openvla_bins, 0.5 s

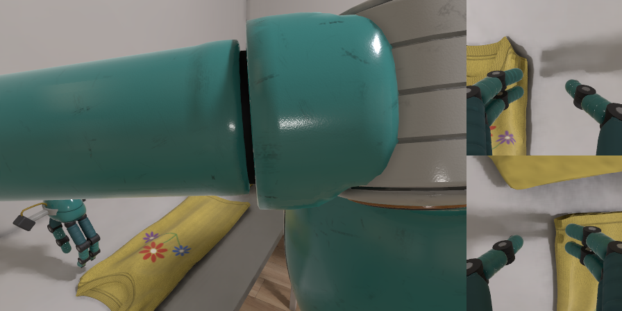R -140 81 882, 1 93 37, 88 16 -44, 48, tips 0 -33 146, 12 32 147, -12 32 147. L -327 200 582, 1 93 37, -88 -17 45, 48, tips 0 33 146, 12 -32 147, -12 -32 147. Base. Camera 1229, -1 -93 -37

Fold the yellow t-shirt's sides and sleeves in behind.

128 115 123 129 127 130 100 128 128 128 128 128 128 128 128 128 127 115 123 128 128 128 101 128 128 128 128 128 128 128 128 128 128 128 128
